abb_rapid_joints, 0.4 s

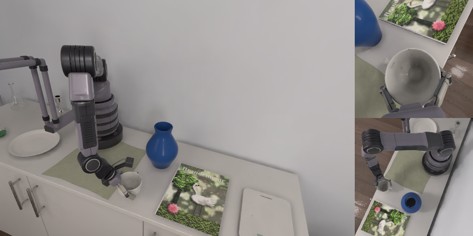R joints 57 63 108 68 39 16, 310 -262 46, 43 41 -81, 67 -74 -1, 81. Camera 597 -736 664, -25 83 -51, 94 33 8
MoveAbsJ [56.8,62.7,107.7,68.1,38.9,16.4], vmax, fine, tool0;
g_MoveTo 81.0;

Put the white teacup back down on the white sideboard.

MoveAbsJ [57.2,65.8,107.2,73.6,38.0,12.6], vmax, fine, tool0;
g_MoveTo 71.9;
